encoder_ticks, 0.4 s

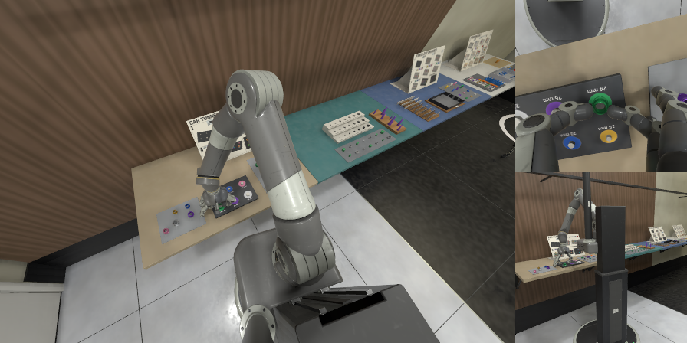R joints -5 44 29 125 -60 27 -15, 419 224 29, 0 1 -100, 7 100 1, 21, tips 0 -24 157, 30 94 176, 0 20 158, -30 95 176. Torso joints 862. Base. Camera 10 137 870, 55 -16 -82, -28 -96 0
1987,2543,2376,3470,1367,2360,1873,21,0,-24,157,30,94,176,0,20,158,-30,95,176,862,0,0,2048

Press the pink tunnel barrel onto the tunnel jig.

2008,2521,2403,3476,1388,2384,1843,27,0,-27,158,30,116,164,0,23,159,-30,114,165,862,0,0,2048
